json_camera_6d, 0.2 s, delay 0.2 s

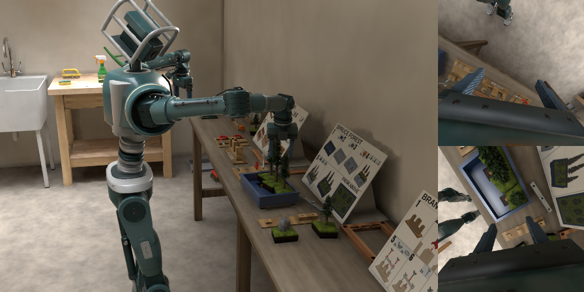R 237 29 1860, 0 89 45, 100 1 -2, 62. L -167 -207 2256, 0 94 34, -54 -28 79, 110. Base. Camera 877, 0 -94 -34
{"right": {"position": [0.237, 0.029, 1.860], "rotation": [0.025, -0.449, 0.893, 1.000, 0.010, -0.023], "gripper": 0.062}, "left": {"position": [-0.167, -0.207, 2.256], "rotation": [-0.841, 0.182, -0.509, -0.540, -0.284, 0.792], "gripper": 0.110}, "base": [0.000, 0.000, 0.000]}

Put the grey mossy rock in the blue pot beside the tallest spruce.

{"right": {"position": [0.230, 0.100, 1.790], "rotation": [-0.039, -0.542, 0.840, 0.999, -0.010, 0.040], "gripper": 0.062}, "left": {"position": [-0.167, -0.206, 2.256], "rotation": [-0.842, 0.182, -0.508, -0.540, -0.285, 0.792], "gripper": 0.110}, "base": [0.000, 0.000, 0.000]}
